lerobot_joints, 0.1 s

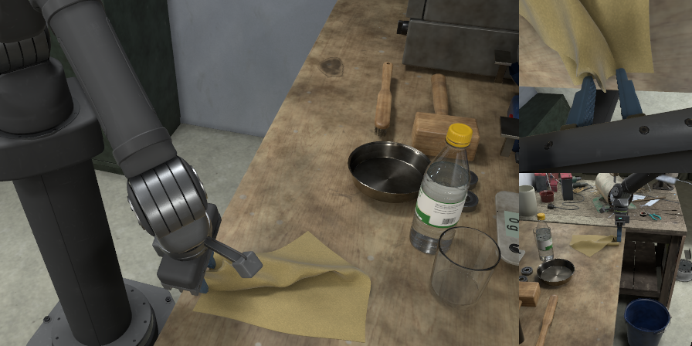R joints -10 49 83 17 62 -48, 533 146 21, -24 22 -94, 70 -63 -33, 28. Camera 1010 -8 608, -69 36 -63, 46 89 -1
{"j1.pos": -9.8, "j2.pos": 48.7, "j3.pos": 82.8, "j4.pos": 17.0, "j5.pos": 61.7, "j6.pos": -48.0, "grip.pos": 25}

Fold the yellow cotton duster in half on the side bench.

{"j1.pos": -9.4, "j2.pos": 49.1, "j3.pos": 82.1, "j4.pos": 16.8, "j5.pos": 62.1, "j6.pos": -48.2, "grip.pos": 25}
